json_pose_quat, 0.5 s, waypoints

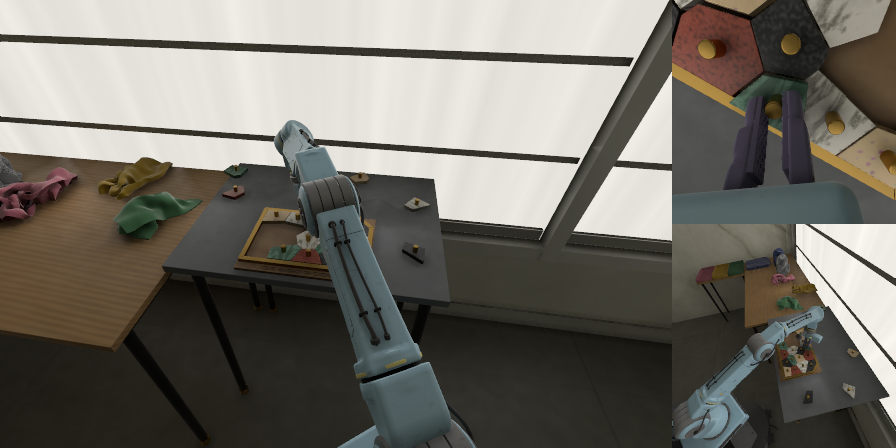R 687 -121 891, -39 -4 -92, -11 99 0, 12. Base. Head -27 40. Camera 17 146 1446, 68 -35 -64, -45 -89 0
{"arm": {"position": [0.687, -0.121, 0.891], "rotation": [0.202, 0.054, -0.978, 0.012], "gripper": 0.012}, "base": [0.000, 0.000, 0.000], "head": [-0.470, 0.698]}

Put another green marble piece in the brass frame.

{"arm": {"position": [0.685, -0.124, 0.884], "rotation": [0.144, 0.052, -0.988, 0.009], "gripper": 0.008}}
